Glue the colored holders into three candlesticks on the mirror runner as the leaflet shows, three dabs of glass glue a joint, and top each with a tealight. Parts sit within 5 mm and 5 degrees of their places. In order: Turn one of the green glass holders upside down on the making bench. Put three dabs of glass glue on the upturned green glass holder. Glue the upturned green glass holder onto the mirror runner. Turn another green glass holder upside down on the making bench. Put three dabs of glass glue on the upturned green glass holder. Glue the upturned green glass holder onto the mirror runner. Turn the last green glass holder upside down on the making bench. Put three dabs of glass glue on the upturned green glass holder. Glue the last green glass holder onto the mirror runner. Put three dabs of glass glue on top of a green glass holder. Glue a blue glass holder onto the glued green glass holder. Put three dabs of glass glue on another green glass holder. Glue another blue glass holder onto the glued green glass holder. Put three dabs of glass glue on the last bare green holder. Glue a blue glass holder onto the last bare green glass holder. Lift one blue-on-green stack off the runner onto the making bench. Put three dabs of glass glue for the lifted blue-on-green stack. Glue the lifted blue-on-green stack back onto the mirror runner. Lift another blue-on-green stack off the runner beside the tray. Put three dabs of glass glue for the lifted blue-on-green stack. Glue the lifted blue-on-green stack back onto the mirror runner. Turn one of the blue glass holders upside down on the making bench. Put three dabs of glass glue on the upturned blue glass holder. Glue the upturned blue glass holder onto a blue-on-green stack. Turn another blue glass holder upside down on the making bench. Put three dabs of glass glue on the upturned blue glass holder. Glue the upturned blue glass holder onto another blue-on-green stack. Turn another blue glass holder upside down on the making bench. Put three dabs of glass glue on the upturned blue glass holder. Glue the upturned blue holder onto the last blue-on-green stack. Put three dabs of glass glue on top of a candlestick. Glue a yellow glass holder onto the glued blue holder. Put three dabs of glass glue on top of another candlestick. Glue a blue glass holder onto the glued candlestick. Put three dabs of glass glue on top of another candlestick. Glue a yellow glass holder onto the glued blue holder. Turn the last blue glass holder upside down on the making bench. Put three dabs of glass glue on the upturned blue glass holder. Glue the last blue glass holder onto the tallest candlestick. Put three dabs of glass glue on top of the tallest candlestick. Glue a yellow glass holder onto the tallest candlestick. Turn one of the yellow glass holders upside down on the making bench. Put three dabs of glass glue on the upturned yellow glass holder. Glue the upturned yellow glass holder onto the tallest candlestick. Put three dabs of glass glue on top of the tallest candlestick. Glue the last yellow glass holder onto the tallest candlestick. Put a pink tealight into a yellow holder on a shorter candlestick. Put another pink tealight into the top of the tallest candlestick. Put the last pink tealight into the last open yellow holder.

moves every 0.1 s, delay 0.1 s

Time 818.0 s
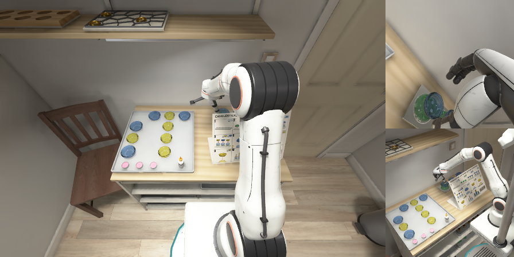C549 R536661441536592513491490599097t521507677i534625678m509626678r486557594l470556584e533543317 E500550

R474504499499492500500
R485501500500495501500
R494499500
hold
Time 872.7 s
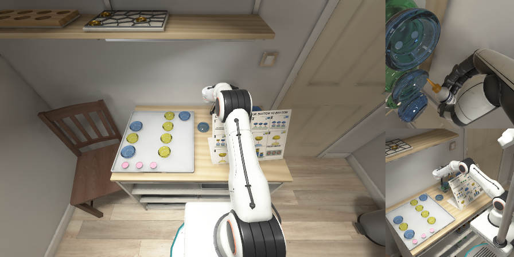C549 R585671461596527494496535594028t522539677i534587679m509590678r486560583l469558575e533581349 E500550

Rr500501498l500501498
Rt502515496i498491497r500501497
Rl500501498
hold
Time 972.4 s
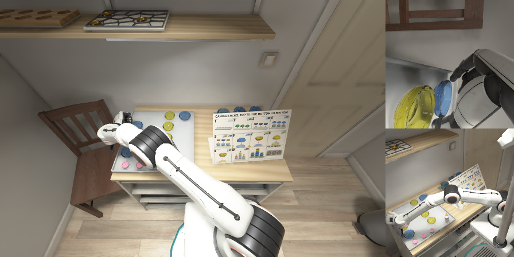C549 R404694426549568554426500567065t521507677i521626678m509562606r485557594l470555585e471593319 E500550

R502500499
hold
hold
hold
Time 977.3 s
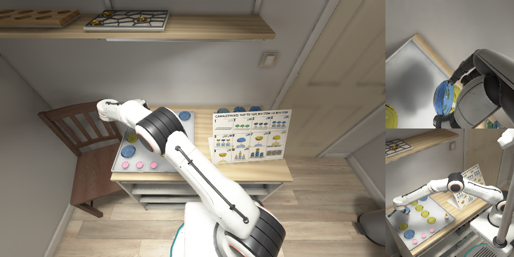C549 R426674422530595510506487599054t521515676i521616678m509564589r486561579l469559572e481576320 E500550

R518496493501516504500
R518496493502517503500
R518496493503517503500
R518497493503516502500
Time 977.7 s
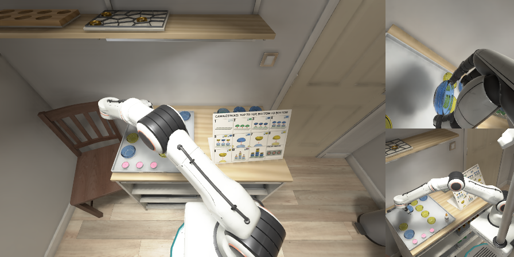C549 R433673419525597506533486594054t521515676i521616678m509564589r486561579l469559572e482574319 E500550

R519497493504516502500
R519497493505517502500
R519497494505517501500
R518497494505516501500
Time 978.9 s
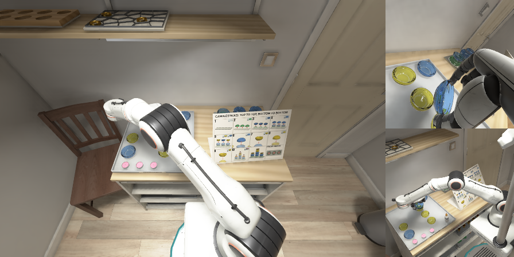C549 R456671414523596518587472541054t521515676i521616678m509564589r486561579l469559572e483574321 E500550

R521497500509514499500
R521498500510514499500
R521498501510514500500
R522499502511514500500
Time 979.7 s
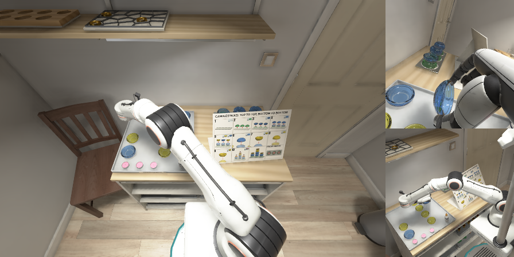C549 R475670417534587535594467492054t521515676i521616678m509564589r486561579l469559572e485578326 E500550

R527503507512513500500
R529503508512513500500
R530504509511512500500
R533506511512513500500
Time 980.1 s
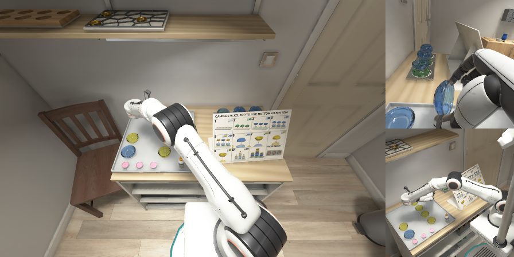C549 R487671421541581542590471467054t521515676i521616678m509564589r486561579l469559572e488582331 E500550

R533507512512513501500
R536509514512513501500
R538509515512512502500
R540510514512512502500
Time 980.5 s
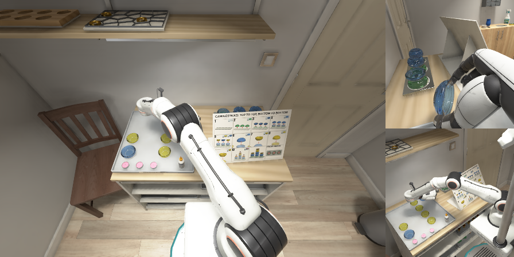C549 R502675427550573547581480445054t521515676i521616678m509564589r486561579l469559572e493587337 E500550

R542510514512512502500
R541512512511511501500
R536513509510510501500
R526515506509507500500
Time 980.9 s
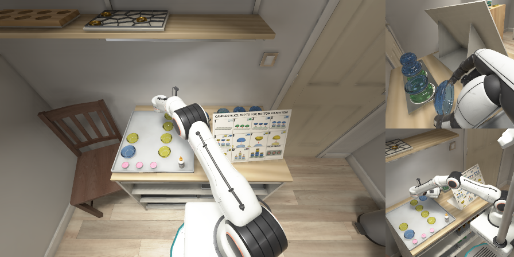C549 R520680433557565550570493429054t521515676i521616678m509564589r486561579l469559572e500593343 E500550

R516516503507504498500
R507515500505502496500
R502513499504500496500
R500509499503499497500
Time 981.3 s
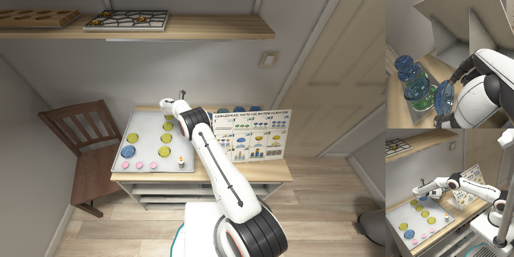C549 R528687436563558551564499423054t521515676i521616678m509564589r486561579l469559572e502601346 E500550

R500505498
R501502498501500499500
hold
hold
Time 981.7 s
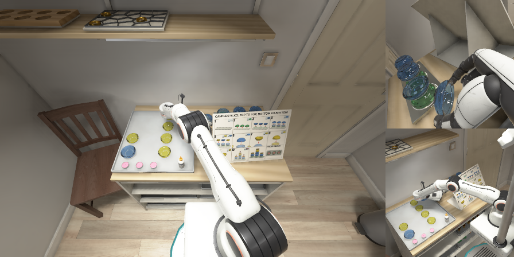C549 R528690435565554553564499423054t520515676i521616678m509564589r486561579l469559572e501604346 E500550

hold
hold
R501500500
R502501501500500501500
R503503500
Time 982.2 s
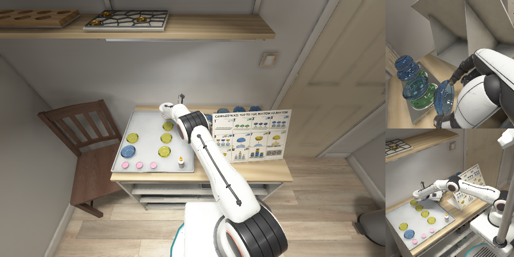C549 R528690436565554553564499423054t520515676i521616678m509564589r486561579l469559572e501604347 E500550

R503504500
R501504498
R498501497
R496501495500499501500
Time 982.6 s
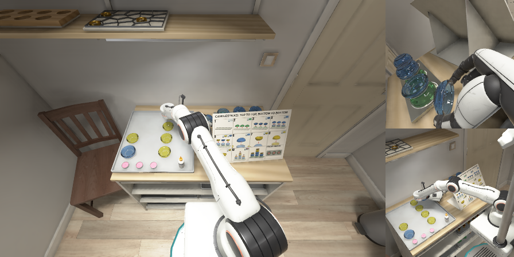C549 R528692436565555553564500423053t521515676i521616678m509564589r486561579l469559572e502606347 E500550

R497501495
R497501496
R496501496
R496500495499500501500
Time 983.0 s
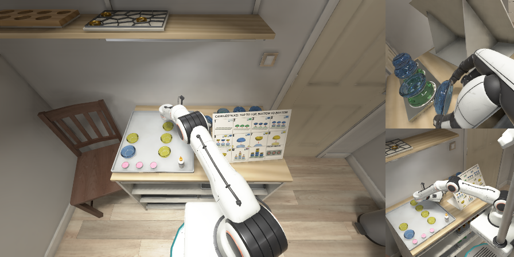C549 R526692435564555554565500424053t522515676i521616678m509564589r486561579l469559572e501605346 E500550

R496500496499500502500
R497500497499500502500
R497500496498500503500
R497500496497500504500
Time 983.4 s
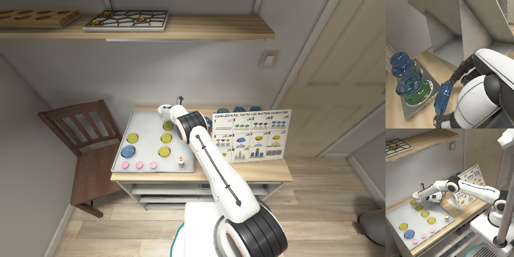C549 R525693433563557553565500424053t521515676i521616678m509564589r486561579l469559572e500604346 E500550

R498499497496500506500
R499499497494500507500
R499500497494500507500
R498500496495500507500
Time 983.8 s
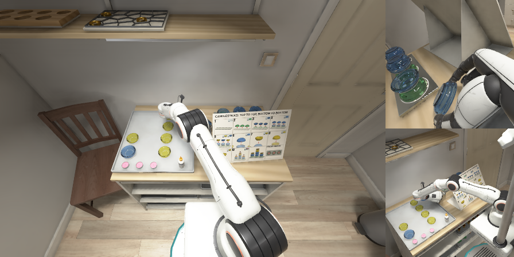C549 R523694432558565549565500424052t521516676i521614678m509564589r486561579l469559572e501600346 E500550

R498500496495500507500
R498501496495500506500
R499501497495500506500
R499502497495500506500t502514500i501486499
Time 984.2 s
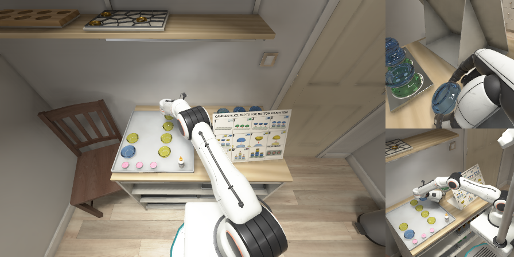C549 R521695430552573544565500424050t521517676i521614678m509564589r486561579l469559572e502597346 E500550

R499502497496500505500
R498502497496500505500
R499502498496500505500
R500502498496500505500
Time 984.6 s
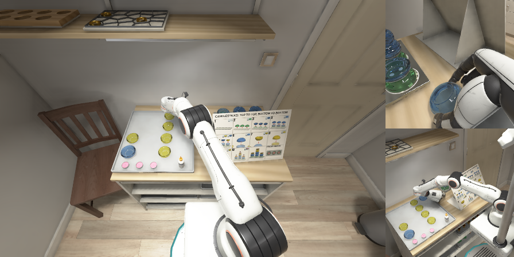C549 R520697429546580539565500424049t522518677i521613678m509564589r486561579l469559572e504596346 E500550

R500502498497500504500
R500500499498500503500t499513499
hold
R501499499
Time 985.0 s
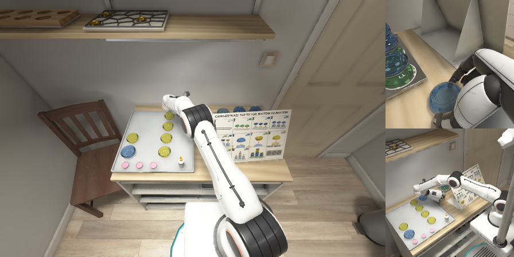C549 R519698429541584535564500424048t522518677i521612678m509564589r486561579l469559572e505596346 E500550

hold
hold
hold
hold
R500500498
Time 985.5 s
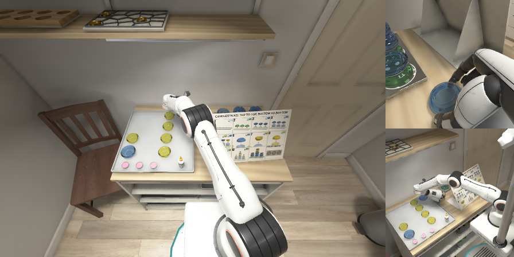C549 R519698429541584535564500424048t521518677i521612678m509564589r486561579l469559572e505596346 E500550

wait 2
R501499499
hold
Rt501510499i501490499
Rt500503500i500497500
Rt500499500i500501500
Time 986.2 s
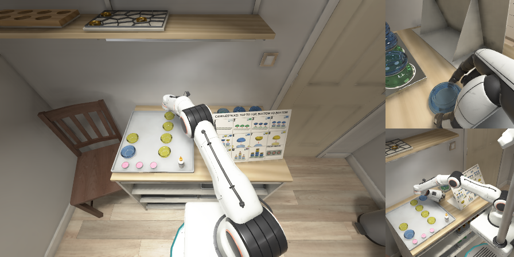C549 R519699428541584535564500424049t521518677i521612678m509564589r486561579l469559572e505596346 E500550

Rt500499500i500501500
Rt500498500i500502500
R501499499t500498500i500502500
Rt500495500i500506500m500499502r500499502l500499502
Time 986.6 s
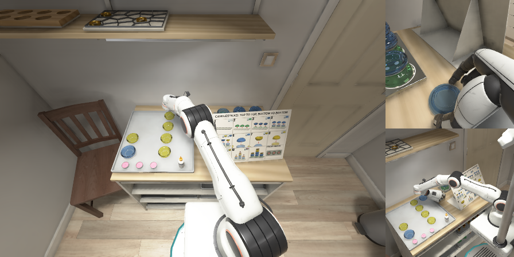C549 R519699428541584535564500424052t521516677i521615678m509564589r486561579l469559572e505596346 E500550

Rt500490500i500511500m500499508
Rt500492500m500497510r500497508l501497507
Rm500499510r500498505l501498504
Rm500500508r500496506l501498508
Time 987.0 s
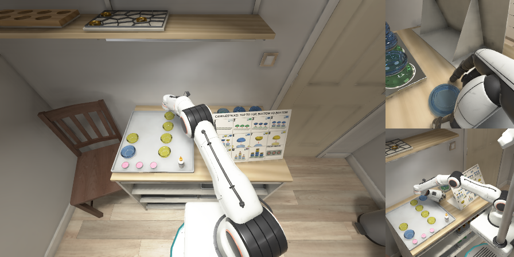C549 R519699428541584535564500424065t521507677i521625678m509562597r486559583l469558575e505596346 E500550

Rr500497505
Rl501499505
Rm500500501r500500503
Rm500500501r500501502l501500502
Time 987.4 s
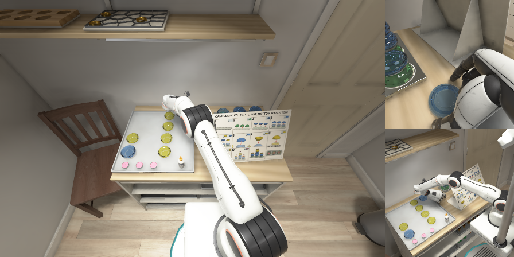C549 R519699428541584535564500424067t521506677i521626678m509562605r486555590l469555583e505596346 E500550

Rr500501502
Rr500501502
hold
Rr500501501
hold
R501496499
R501493499
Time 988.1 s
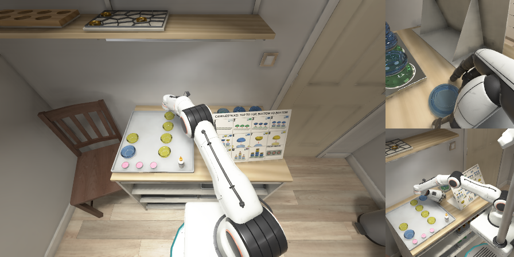C549 R519699428541584535564500424067t521506677i521626678m509562605r486557594l470555585e505596346 E500550

R501488500499499500500
R501484500499499501500
R501480500499499502500
R500479499498498502500
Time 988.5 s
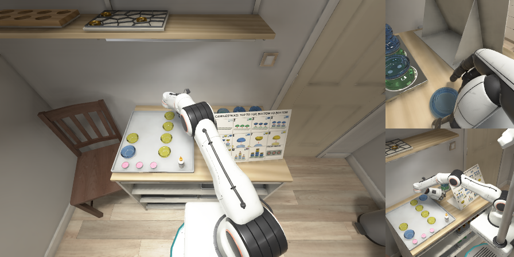C549 R519693428540585535565500424067t521506677i521626678m509562605r486557594l470555585e505593346 E500550

R498481497496495502500
R495484496495493503500
R492488496493491504500
R491491496492489505500
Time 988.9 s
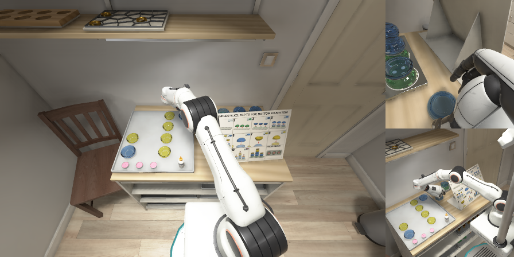C549 R517686428533589532572499431067t521506677i521626678m509562605r486557594l470555585e506585343 E500550

R489494495491487505500
R488494494491487505500
R487494493490486505500
R487494492491486505500
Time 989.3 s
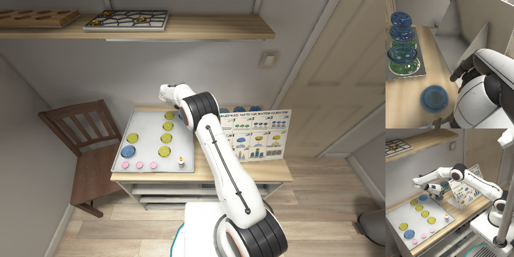C549 R511684425520595525584496446067t521506677i521626678m509562605r486557594l470555585e506579341 E500550

R488495491491487505500
R488495492491486505500
R488495491491486504500
R488494490491486504500
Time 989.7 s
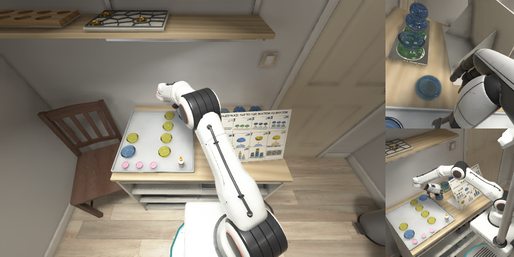C549 R504682421509599514594496467067t521506677i521626678m509562605r486557594l470555585e506573337 E500550

R487495489492486504500
R486495489492485504500
R486495488492485504500
R487495488492486504500
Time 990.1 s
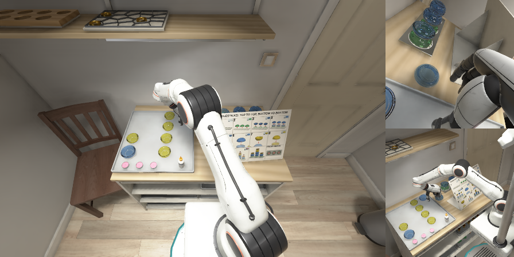C549 R497681416502600502599499489067t521506677i521626678m509562605r486557594l470555585e505568334 E500550

R487494488492486503500
R487494487492486503500
R486494487492485503500
R487495487492485502500
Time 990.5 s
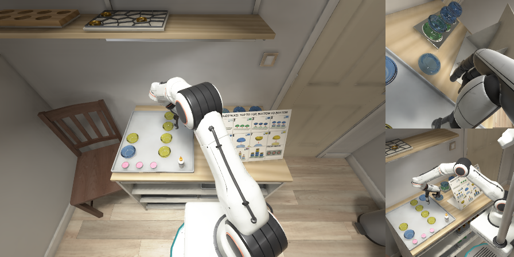C549 R491679410498599490599503511067t521506677i521626678m509562605r486557594l470555585e505564330 E500550

R487495486492485502500
R487495485492484502500
R488495485492485502500
R488496485492485502500
